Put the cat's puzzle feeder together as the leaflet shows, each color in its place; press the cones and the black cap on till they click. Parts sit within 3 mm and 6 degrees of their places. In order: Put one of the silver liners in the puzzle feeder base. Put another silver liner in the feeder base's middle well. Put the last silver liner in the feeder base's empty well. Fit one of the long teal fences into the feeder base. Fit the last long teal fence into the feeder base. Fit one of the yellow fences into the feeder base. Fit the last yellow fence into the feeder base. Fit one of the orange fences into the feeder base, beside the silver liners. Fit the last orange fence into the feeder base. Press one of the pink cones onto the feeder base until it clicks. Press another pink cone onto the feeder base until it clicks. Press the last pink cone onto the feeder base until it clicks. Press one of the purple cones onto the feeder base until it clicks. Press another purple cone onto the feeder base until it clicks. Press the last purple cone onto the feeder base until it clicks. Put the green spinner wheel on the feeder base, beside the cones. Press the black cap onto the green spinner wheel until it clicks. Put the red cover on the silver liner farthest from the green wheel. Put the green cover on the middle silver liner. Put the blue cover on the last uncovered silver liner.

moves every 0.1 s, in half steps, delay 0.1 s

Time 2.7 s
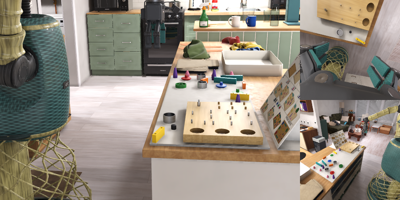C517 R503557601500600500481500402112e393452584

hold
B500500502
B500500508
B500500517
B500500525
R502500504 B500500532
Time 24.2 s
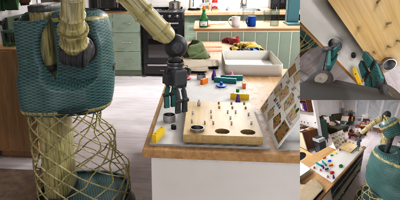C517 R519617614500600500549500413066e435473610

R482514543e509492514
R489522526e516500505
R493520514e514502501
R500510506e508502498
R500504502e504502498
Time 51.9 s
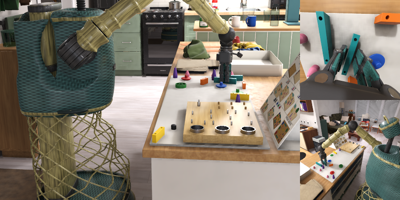C517 R598630766500600500460500408022e516500715

hold
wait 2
R500500500
R500494500
R498486500
R498470498
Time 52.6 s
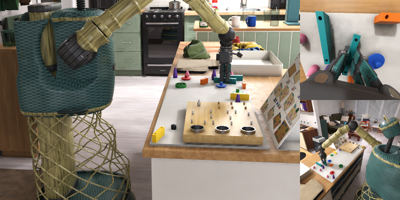C517 R597629766500600500461500408014e515500714

R498460498
R500464500
R502480500
R502492500
hold
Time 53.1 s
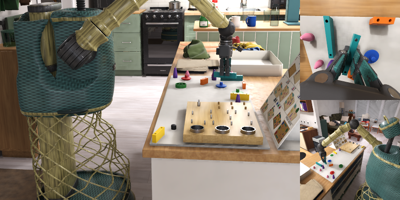C517 R597622766500600500461500408014e513496713

hold
hold
R498494498
R498484492500502500500
R499470478500506500500
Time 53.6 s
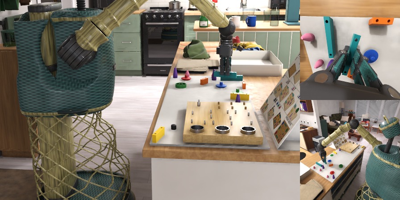C517 R597621765500600500461500408014e512496713

R500462460500508500500
R497468436500514500500e486472457
R494480416500520500500
R494488396500524500500
R495492380500528502500
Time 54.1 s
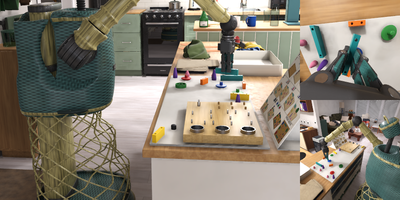C517 R596613745500600500446500416014e507487702

R495494370500530502500
R496496362500530500500e485478433
R496494360498530500500e483480431
R494492364498530500500e483484437
R494496366498530500500
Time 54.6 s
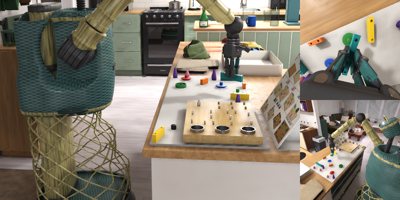C517 R595612712500600501427501432014e503482687

R492496368498530502500
R494492368498530502500
R494490368498530500500e484492441
R496490368498530500500
R496492364500530500500
